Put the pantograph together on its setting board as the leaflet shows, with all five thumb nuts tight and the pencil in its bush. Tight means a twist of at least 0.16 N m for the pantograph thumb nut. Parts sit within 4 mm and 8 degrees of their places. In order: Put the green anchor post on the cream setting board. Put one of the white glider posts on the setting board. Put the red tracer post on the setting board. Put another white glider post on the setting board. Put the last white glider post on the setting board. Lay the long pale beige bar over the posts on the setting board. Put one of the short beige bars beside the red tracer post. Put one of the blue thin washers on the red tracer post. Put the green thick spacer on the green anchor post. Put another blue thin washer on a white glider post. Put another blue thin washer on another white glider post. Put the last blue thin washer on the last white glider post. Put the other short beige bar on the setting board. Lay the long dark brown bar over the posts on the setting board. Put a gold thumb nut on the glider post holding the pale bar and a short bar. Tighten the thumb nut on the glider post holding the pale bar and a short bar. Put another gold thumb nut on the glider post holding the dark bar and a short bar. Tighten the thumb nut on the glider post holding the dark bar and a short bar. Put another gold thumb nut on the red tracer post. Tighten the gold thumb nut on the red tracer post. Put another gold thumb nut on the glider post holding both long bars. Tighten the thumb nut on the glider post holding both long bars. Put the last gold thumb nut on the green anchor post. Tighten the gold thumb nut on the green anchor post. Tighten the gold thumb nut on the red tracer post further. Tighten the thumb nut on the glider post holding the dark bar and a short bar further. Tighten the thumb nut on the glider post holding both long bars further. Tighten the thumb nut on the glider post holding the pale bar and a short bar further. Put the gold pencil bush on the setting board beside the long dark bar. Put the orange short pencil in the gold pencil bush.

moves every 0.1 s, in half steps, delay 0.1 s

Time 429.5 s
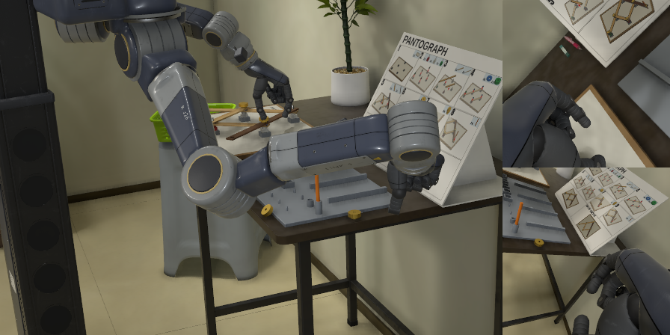C520 R549627557492595529532475591016t518525607i517568608m506543574r490540566l478539560e480609541 L505638729500600501402500481022t515479625i515428626m506456574r490460566l478461559e413569766

L529500398e597518473
L531500398500498500500e598518467
L531498398500496500500e600516458
L529498400e595514451
L529498400e590512444
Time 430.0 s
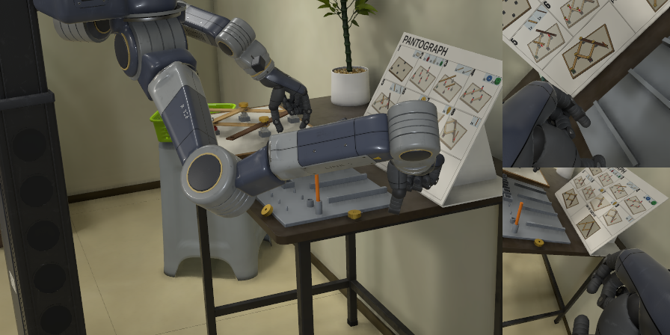C520 R549627557492595529532475591016t518525607i517568608m506543574r490540566l478539560e480609541 L514638701499600501402500479022t515479625i515427626m506456574r490460566l478461559e439574758

L529500400500498500500e587510435
L529500400e580510430
L529500400498498498500e574510422
L529500402498498498500e566510417
L529498402e559508415
